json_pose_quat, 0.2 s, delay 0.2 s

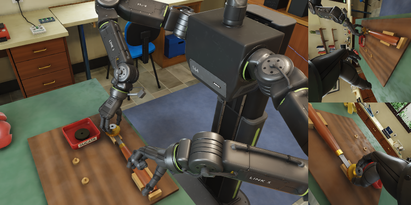R 451 -100 58, -3 -2 -100, 95 32 -3, 32, tips 12 17 104, 20 61 105, 5 62 105, -8 34 55, -19 34 48. L 513 219 182, 68 -7 -73, 10 100 0, 70, tips 13 2 105, 20 -80 105, 5 -80 105, -8 -34 56, -18 -33 50. Base. Camera 684 566 723, -41 -67 -62, -86 51 1
{"right": {"position": [0.451, -0.100, 0.058], "rotation": [0.005, -0.583, -0.812, 0.014], "gripper": 0.032, "thumb": [0.012, 0.017, 0.104], "index": [0.020, 0.061, 0.105], "middle": [0.005, 0.062, 0.105], "ring": [-0.008, 0.034, 0.055], "little": [-0.019, 0.034, 0.048]}, "left": {"position": [0.513, 0.219, 0.182], "rotation": [0.366, 0.045, 0.929, -0.018], "gripper": 0.070, "thumb": [0.013, 0.002, 0.105], "index": [0.020, -0.080, 0.105], "middle": [0.005, -0.080, 0.105], "ring": [-0.008, -0.034, 0.056], "little": [-0.018, -0.033, 0.050]}, "base": [0.000, 0.000, 0.000]}

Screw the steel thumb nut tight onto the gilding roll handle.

{"right": {"position": [0.455, -0.103, 0.060], "rotation": [0.002, -0.287, -0.958, 0.001], "index": [0.019, 0.062, 0.105], "little": [-0.018, 0.033, 0.050]}, "left": {"rotation": [0.366, 0.045, 0.929, -0.017], "middle": [0.005, -0.081, 0.105], "little": [-0.017, -0.033, 0.051]}}
